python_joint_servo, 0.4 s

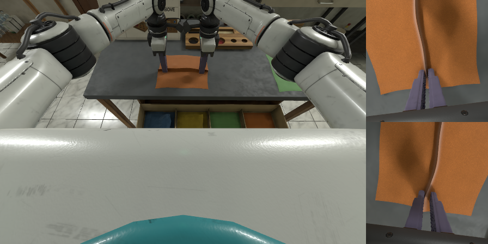R joints 80 5 -79 40 75 -89 -55, 612 -93 813, 0 0 -100, 100 0 0, 13. L joints 81 3 -83 37 80 -87 -57, 618 91 813, 1 0 -100, -100 0 -1, 7. Torso joints 312. Base. Head 0 66. Camera 128 0 1258, 41 0 -91, 0 -100 0
right.servo_j([1.388, 0.081, -1.377, 0.702, 1.315, -1.547, -0.961])
right.gripper.move(0.013)
left.servo_j([1.418, 0.058, -1.451, 0.646, 1.389, -1.512, -0.991])
left.gripper.move(0.007)
torso.move(0.312)
base.move(0.000, 0.000, 0.000)
head.move(0.001, 1.150)

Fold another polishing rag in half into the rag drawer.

right.servo_j([1.382, 0.074, -1.378, 0.685, 1.313, -1.538, -0.971])
right.gripper.move(0.008)
left.servo_j([1.411, 0.054, -1.452, 0.632, 1.387, -1.504, -1.000])
left.gripper.move(0.008)
